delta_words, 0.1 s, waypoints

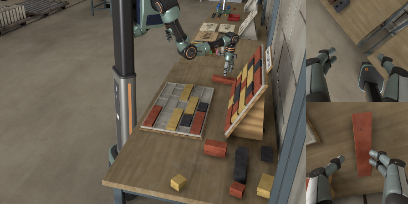R 499 845 1967, -1 100 0, 48 1 88, 59, tips 0 -39 145, 12 37 146, -12 38 146. L 171 782 2411, 31 91 28, 53 8 -84, 102, tips 0 60 146, 12 -59 147, -12 -59 147. Base. Camera 1791, 0 48 88, 100 0 0

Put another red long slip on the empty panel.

R right 12 up 1 away 15 ccw 2 open 1t500500500i500500500m500500500 L up 1 near 1 tipaway 0 open 1t500500500i500500500m500499500 B500500501
